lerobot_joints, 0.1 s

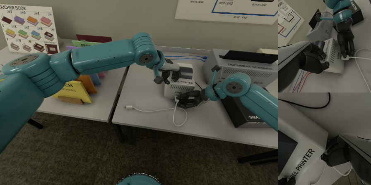R joints 41 54 -35 113 76 -72 148, 502 -183 55, 31 88 -35, -10 -34 -94, 4, tips 18 54 118, 25 73 125, 3 72 124. L joints 93 8 -83 87 66 -56 21, 531 -123 131, 5 -7 -100, -48 87 -8, 22, tips 18 -51 120, 21 -87 125, 4 -88 125. Torso joints 199. Base. Head 0 52. Camera 189 1 494, 62 0 -79, 0 -100 0
{"right_j1.pos": 40.5, "right_j2.pos": 53.6, "right_j3.pos": -35.0, "right_j4.pos": 113.3, "right_j5.pos": 75.8, "right_j6.pos": -72.1, "right_j7.pos": 147.9, "right_grip.pos": 4, "right_thumb_x.pos": 18.0, "right_thumb_y.pos": 53.7, "right_thumb_z.pos": 118.0, "right_index_x.pos": 24.9, "right_index_y.pos": 72.8, "right_index_z.pos": 125.5, "right_middle_x.pos": 2.6, "right_middle_y.pos": 72.2, "right_middle_z.pos": 124.3, "left_j1.pos": 93.0, "left_j2.pos": 7.9, "left_j3.pos": -82.8, "left_j4.pos": 87.0, "left_j5.pos": 65.5, "left_j6.pos": -55.6, "left_j7.pos": 20.6, "left_grip.pos": 23, "left_thumb_x.pos": 17.6, "left_thumb_y.pos": -50.7, "left_thumb_z.pos": 120.0, "left_index_x.pos": 21.1, "left_index_y.pos": -87.2, "left_index_z.pos": 125.3, "left_middle_x.pos": 3.8, "left_middle_y.pos": -87.6, "left_middle_z.pos": 124.8, "t1.pos": 198.5, "forward.pos": 0.0, "left.pos": 0.0, "turn_left.pos": 0.0, "pan.pos": 0.0, "tilt.pos": 52.0}

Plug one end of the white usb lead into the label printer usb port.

{"right_j1.pos": 41.3, "right_j2.pos": 53.1, "right_j3.pos": -35.1, "right_j4.pos": 112.1, "right_j5.pos": 76.0, "right_j6.pos": -72.5, "right_j7.pos": 147.2, "right_grip.pos": 0, "right_thumb_x.pos": 22.5, "right_thumb_y.pos": 73.9, "right_thumb_z.pos": 104.9, "right_index_x.pos": 22.7, "right_index_y.pos": 58.4, "right_index_z.pos": 122.1, "right_middle_x.pos": 4.4, "right_middle_y.pos": 58.8, "right_middle_z.pos": 119.2, "left_j1.pos": 92.7, "left_j2.pos": 7.1, "left_j3.pos": -83.3, "left_j4.pos": 85.2, "left_j5.pos": 66.7, "left_j6.pos": -56.2, "left_j7.pos": 19.5, "left_grip.pos": 24, "left_thumb_x.pos": 17.5, "left_thumb_y.pos": -50.9, "left_thumb_z.pos": 119.8, "left_index_x.pos": 21.2, "left_index_y.pos": -85.4, "left_index_z.pos": 125.4, "left_middle_x.pos": 3.3, "left_middle_y.pos": -92.7, "left_middle_z.pos": 126.8, "t1.pos": 198.0, "forward.pos": 0.1, "left.pos": 0.0, "turn_left.pos": 0.0, "pan.pos": 0.0, "tilt.pos": 52.0}
